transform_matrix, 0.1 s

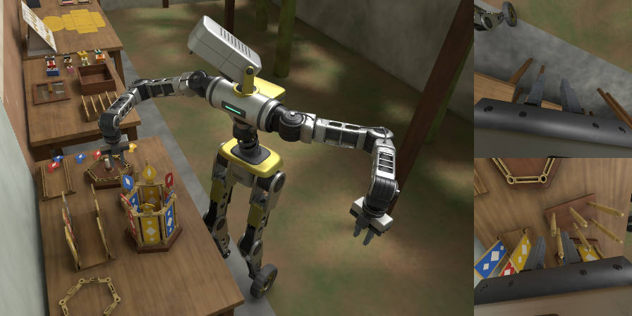R 423 -351 216, 0 0 -100, -89 45 0, 29. L 218 612 342, 0 0 -100, 26 97 0, 27. Base. Camera 1058 740 1233, -62 -46 -63, -63 77 5
right matrix: -0.448 -0.894 -0.002 0.423 -0.894 0.448 -0.001 -0.351 0.002 0.001 -1.000 0.216; gripper: 0.029
left matrix: -0.966 0.257 0.002 0.218 0.257 0.966 -0.002 0.612 -0.002 -0.001 -1.000 0.342; gripper: 0.027
base: 0.000 0.000 0.000

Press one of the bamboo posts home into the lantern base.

right matrix: -0.448 -0.894 -0.002 0.423 -0.894 0.448 -0.001 -0.351 0.002 0.002 -1.000 0.212
